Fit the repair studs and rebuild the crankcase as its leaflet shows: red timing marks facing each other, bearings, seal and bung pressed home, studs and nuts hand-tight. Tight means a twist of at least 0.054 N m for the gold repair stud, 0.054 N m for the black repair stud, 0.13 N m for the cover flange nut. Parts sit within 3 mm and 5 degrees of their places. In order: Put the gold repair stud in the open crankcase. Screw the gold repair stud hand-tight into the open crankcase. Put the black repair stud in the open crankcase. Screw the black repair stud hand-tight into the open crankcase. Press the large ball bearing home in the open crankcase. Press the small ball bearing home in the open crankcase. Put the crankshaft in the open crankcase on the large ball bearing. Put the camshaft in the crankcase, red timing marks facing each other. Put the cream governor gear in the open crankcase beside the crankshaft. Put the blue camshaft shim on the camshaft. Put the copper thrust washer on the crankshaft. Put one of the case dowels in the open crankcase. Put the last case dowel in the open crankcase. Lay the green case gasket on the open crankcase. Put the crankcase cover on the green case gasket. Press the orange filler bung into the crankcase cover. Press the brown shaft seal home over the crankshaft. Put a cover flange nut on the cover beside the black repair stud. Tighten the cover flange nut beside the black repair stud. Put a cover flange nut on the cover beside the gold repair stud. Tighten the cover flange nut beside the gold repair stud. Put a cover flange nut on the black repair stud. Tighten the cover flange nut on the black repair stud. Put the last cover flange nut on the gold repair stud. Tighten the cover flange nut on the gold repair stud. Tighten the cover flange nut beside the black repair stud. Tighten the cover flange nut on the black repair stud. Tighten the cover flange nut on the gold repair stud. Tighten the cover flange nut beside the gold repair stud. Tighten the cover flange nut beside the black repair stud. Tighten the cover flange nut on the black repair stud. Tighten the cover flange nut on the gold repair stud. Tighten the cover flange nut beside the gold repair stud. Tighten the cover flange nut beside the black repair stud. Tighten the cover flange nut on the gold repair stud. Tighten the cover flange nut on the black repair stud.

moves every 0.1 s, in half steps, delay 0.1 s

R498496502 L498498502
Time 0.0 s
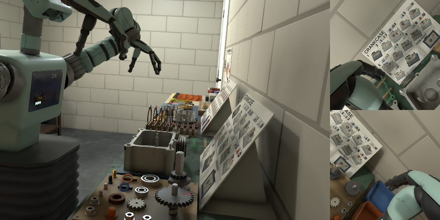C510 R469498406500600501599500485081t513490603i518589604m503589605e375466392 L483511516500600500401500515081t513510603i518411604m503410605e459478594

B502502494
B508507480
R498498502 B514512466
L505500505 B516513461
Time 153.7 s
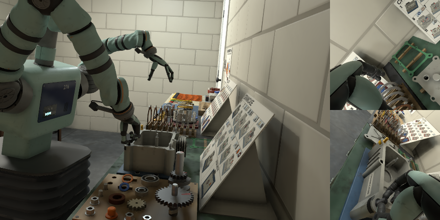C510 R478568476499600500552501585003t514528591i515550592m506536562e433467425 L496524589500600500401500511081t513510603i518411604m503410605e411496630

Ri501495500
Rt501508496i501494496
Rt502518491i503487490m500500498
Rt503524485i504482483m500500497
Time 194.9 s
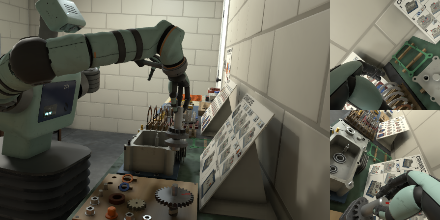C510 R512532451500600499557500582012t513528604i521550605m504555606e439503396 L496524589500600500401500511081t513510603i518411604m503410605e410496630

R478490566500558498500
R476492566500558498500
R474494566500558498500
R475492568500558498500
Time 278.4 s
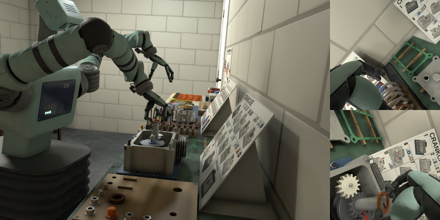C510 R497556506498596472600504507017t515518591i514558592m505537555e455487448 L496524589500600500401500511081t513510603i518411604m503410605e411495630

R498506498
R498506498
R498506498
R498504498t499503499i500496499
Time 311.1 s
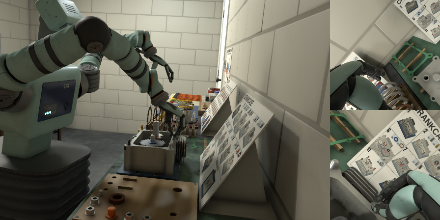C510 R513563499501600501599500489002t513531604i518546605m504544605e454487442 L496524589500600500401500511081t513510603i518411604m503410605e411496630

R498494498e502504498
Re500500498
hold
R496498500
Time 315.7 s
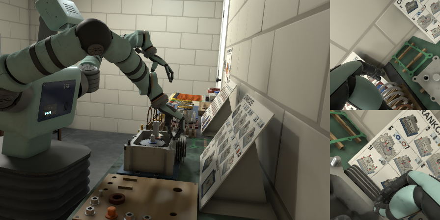C510 R513565499501600501599500489001t513531604i518546605m503544606e455488442 L496524589500600500401500511081t513510603i518411604m503410605e411496630

hold
R496500498
hold
R498500498
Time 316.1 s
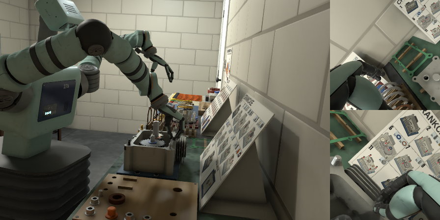C510 R513566498501600501599500489001t513531604i518546605m503544606e455488442 L496524589500600500401500511081t513510603i518411604m503410605e411496630

R498502498
hold
R498500500
R500498500
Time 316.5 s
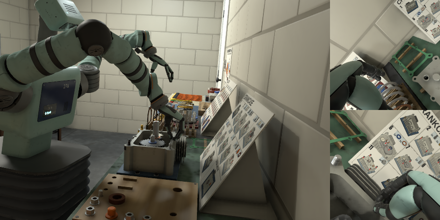C510 R513566498501600501599499489001t514531604i518546605m503543605e455488442 L496524589500600500401500511081t513510603i518411604m503410605e411496630

hold
R500496498
R498494498
hold
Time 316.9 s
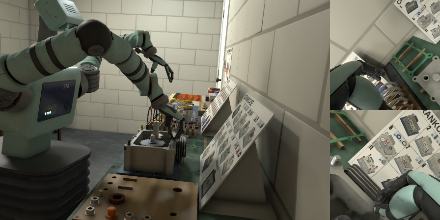C510 R513566498500600501599500489001t514531604i518546605m503544605e455488442 L496524589500600500401500511081t513510603i518411604m503410605e411496630

R498498498
R498500498
R496500498
R498500498t499505498i499497499m500499499
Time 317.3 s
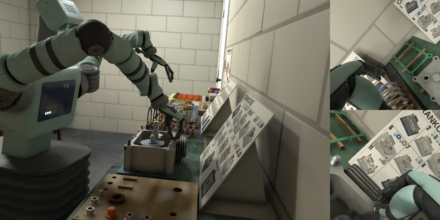C510 R513566498501600501599500489001t514531604i518546605m503543605e455488442 L496524589500600500401500511081t513510603i518411604m503410605e411496630

hold
R498498496t500506498i500496499
R496496494t500507498
R494496496t500506499
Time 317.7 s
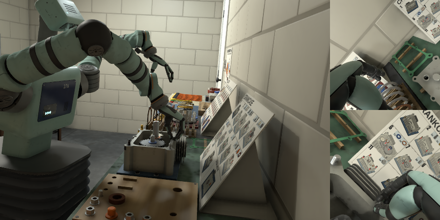C510 R513566498501600501599500489002t513531604i518546605m503544605e455488442 L496524589500600500401500511081t513510603i518411604m503410605e411496630

R496494498t499505499i499497499
R496494498m501497499
hold
hold
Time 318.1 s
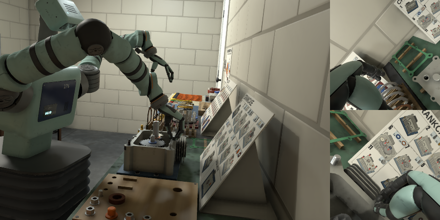C510 R513565498501600501599500489002t513531605i518546605m503544606e455488442 L496524589500600500401500511081t513510603i518411604m503410605e411496630

R498500498
hold
R496500498
hold
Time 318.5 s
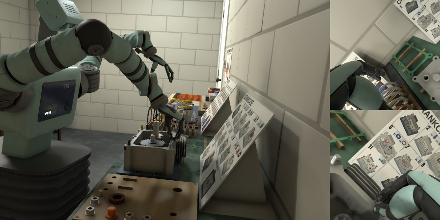C510 R513566498501600501599500489002t513531605i518546605m504544606e455488442 L496524589500600500401500511081t513510603i518411604m503410605e411496630

Rt500505498i500496498m500498499
R498500500t500506498i500495498
Rm500497499
Rt500507498
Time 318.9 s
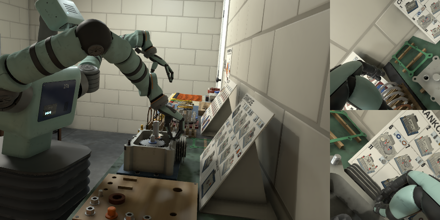C510 R513566498501600501599499489002t513531604i518546605m504544605e455488442 L496524589500600500401500511081t513510603i518411604m503410605e411496630

hold
hold
R494496500
R494494502
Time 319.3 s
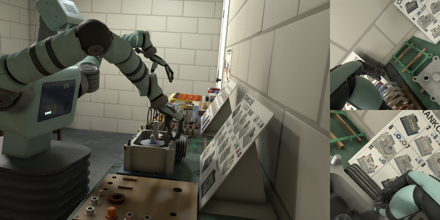C510 R513566498501600501599499489001t513531604i518546605m503544606e455488442 L496524589500600500401500511081t513510603i518411604m503410605e411496630

hold
R496494502
hold
hold
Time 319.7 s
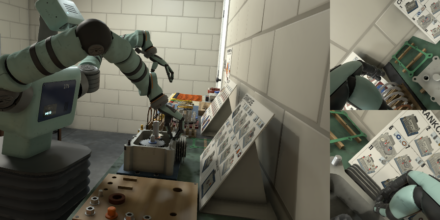C510 R513565499501600501599500489001t513531604i518546605m503544606e455488442 L496524589500600500401500511081t513510603i518411604m503410605e411496630

R498496500
R498498498
R498500498
R496500500
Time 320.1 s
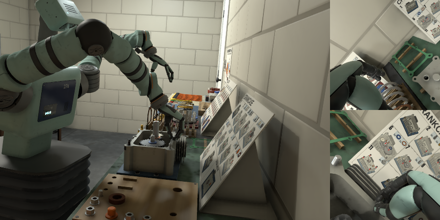C510 R513565498501600501599500489001t513531604i518546605m503544606e455488442 L496524589500600500401500511081t513510603i518411604m503410605e411496630

R496500500
hold
R496498502
R498496504
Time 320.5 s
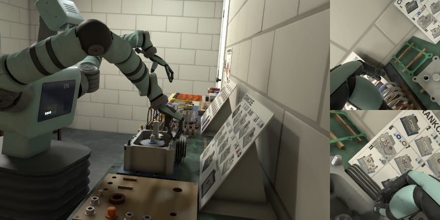C510 R513566498501600501599499489001t513531604i518546605m503544606e455488442 L496524589500600500401500511081t513510603i518411604m503410605e411496630

R498496500
R498498500
R498500500
hold
